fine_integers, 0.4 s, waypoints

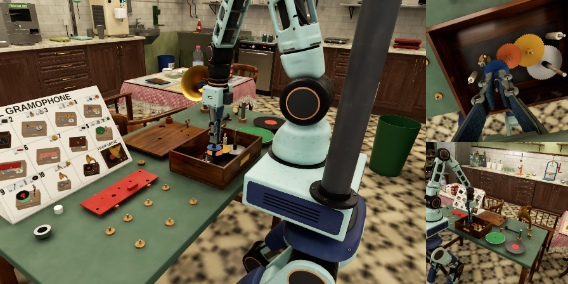R 344 -123 126, 2 0 -100, 0 -100 0, 9. Base. Camera -115 661 530, 46 -78 -42, -85 -52 3
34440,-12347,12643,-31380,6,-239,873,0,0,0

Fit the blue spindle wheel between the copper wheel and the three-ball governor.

34434,-12351,11978,-31380,15,-229,525,-2,6,1
